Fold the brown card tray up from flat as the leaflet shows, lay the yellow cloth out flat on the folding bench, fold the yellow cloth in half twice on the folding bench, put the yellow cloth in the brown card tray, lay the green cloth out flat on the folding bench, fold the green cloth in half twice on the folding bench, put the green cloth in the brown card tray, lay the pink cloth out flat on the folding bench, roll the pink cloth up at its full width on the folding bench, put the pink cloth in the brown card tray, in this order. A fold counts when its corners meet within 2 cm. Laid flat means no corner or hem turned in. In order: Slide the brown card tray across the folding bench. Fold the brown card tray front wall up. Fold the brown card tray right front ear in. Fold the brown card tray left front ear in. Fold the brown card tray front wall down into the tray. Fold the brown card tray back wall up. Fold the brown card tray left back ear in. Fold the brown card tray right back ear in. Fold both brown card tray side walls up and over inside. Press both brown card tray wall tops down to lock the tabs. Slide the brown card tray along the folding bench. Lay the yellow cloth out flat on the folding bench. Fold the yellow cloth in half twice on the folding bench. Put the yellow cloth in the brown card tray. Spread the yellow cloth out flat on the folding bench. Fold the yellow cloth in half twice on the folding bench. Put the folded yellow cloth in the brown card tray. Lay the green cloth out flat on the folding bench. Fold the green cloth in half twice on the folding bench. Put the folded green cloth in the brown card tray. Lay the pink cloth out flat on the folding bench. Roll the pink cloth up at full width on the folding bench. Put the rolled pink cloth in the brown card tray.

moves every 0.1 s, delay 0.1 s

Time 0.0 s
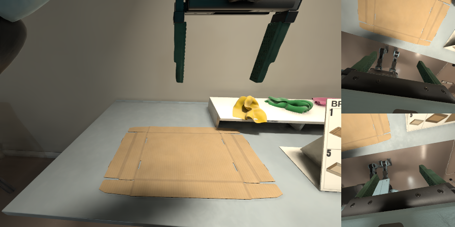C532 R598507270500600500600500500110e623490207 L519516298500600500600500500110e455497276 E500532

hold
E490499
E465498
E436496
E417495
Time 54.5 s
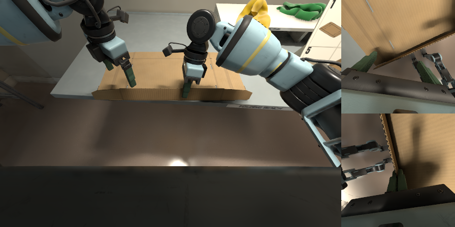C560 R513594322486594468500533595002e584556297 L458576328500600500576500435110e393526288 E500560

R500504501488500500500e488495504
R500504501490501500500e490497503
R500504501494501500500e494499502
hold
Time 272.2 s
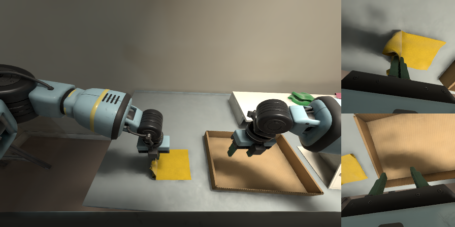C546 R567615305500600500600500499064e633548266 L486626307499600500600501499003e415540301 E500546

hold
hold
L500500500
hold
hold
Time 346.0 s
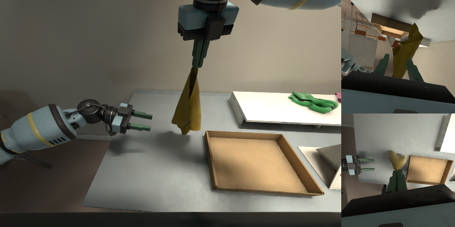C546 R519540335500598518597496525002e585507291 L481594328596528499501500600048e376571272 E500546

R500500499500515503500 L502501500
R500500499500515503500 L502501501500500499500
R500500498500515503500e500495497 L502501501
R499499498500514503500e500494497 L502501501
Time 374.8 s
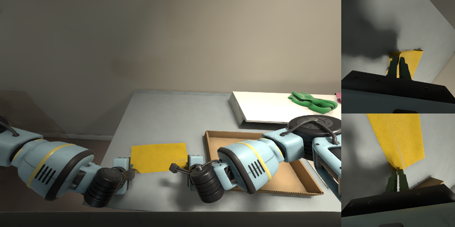C546 R520640304492584553503447585008e595569295 L456639301500585553501447585008e389558288 E500546

hold
hold
R500500500500500500508 L500500500500500500507
hold
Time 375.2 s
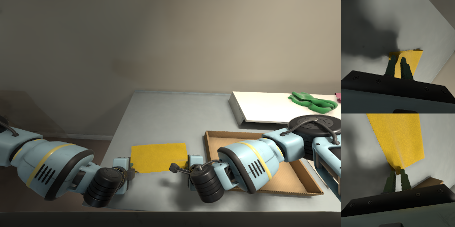C546 R520639304492584553503447585021e595569295 L456639301500585553501447585021e389558288 E500546

R500499499 L500499499500500500503
R501497496499500500500 L500496496
R501494494498500500505 L500494493499500500503
R500493492e499494502 L500493491
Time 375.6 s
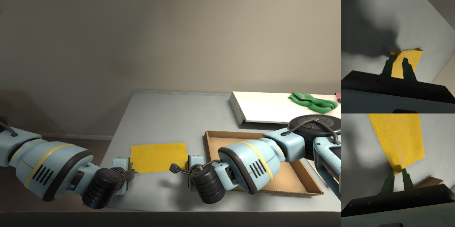C546 R521638303492585552503448585027e595569295 L456638300500585553501447585028e388558288 E500546

R499494491499499500503e498495502 L500494491498500500500
R499493491498500500500 L500494491
R501492492 L500494492498500501505
R507487495496502500500 L499490496495504502500
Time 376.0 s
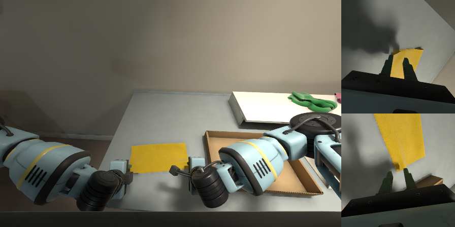C546 R520635299492586550503450586030e595567295 L456635296500586551501449586033e388557288 E500546

R512482497492504499505 L497486501493509504500
R513480499491506499500 L496485503492510504500e490477494
R513481500491506500500 L496485503491510504505
R513481500491505500500 L495485504491510504500
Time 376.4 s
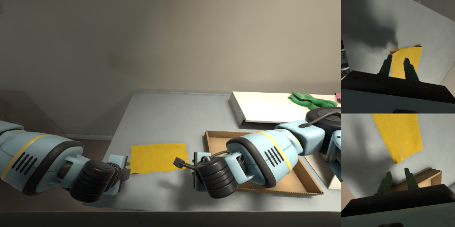C546 R525627298496591541509460591035e600562295 L455629296501591541514459590038e385549286 E500546

R514481500491506499505 L494485504492511505500
R513481500492506499500 L494486503492510505500
R513480500492505499500 L495487504492510504504
R514486500493506500500e513485493 L497492505494513503500
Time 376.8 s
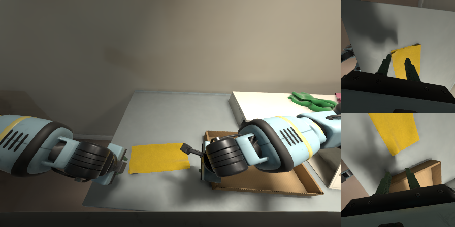C546 R531619298499596529516472595040e606555292 L452623298500596529531472591042e382539284 E500546

R515492502495507501504 L498498506496515503500
R515495502497507501500 L498501506497515502500
R514496502497507501500 L498500506497515502504e496499496
R514496502497507500500 L498500506497516502500e496504496
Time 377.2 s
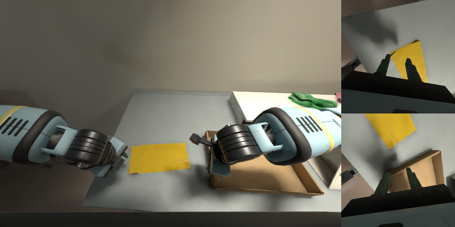C546 R538615298500598522526479594044e613550288 L451622300502597522552480583046e381535282 E500546

R515496502497506500504 L499501506497516502500e495507497
R515496502496506501500 L498502505497516502500
R515495502496507501500 L498501505497515502504
R515495503497507501500 L498500505497515502500
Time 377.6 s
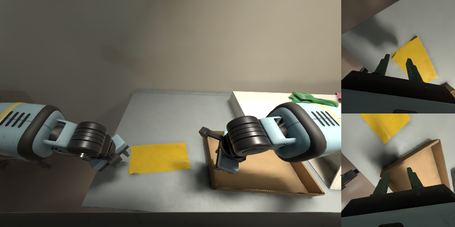C546 R544612299501599516536484592048e619549283 L451621302504598517571485569050e379536280 E500546

R514497503497507501504 L498501505497516503500
R514496502497507501500 L498501506497516503500
R515496502497506501500 L498500506497515502504
R515496502497506500500 L498500506497515502500
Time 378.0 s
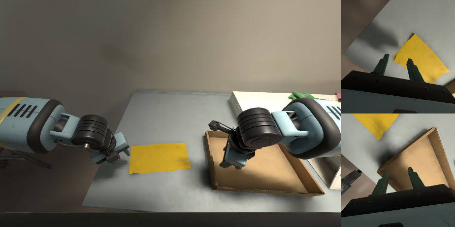C546 R551611300501599512546489588052e624548278 L450622305504599511586491550054e380534281 E500546

R514495502496507500504 L497500506497516502500
R514495503496507501500 L497501506497516502500e504495502
R514496503497507501500 L498501505497515502504
R515496503497507501500 L498501505497515502500
